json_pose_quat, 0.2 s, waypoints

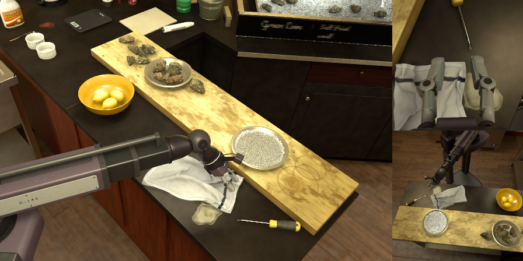R 254 -694 119, -22 -63 -75, -94 34 -1, 28. Camera -454 -525 1093, 69 -3 -72, 2 -100 6
{"arm": {"position": [0.254, -0.694, 0.119], "rotation": [0.290, 0.536, -0.765, 0.208], "gripper": 0.028}}

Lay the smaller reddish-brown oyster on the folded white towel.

{"arm": {"position": [0.253, -0.694, 0.129], "rotation": [0.285, 0.538, -0.767, 0.204]}}
